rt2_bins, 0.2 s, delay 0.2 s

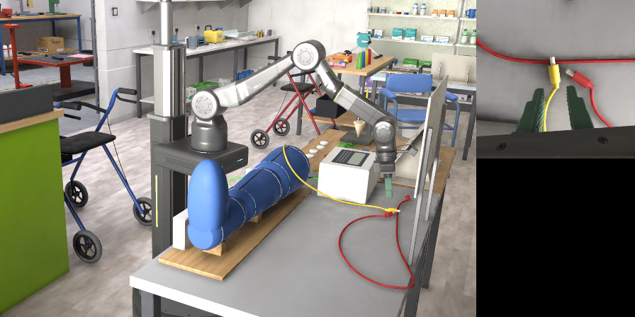R 767 106 74, 16 7 -98, 38 -92 0, 26. Base. Camera 1315 -1582 737, -55 78 -31, 81 58 3

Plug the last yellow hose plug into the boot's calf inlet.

0 126 128 118 129 127 133 202 128 128 128
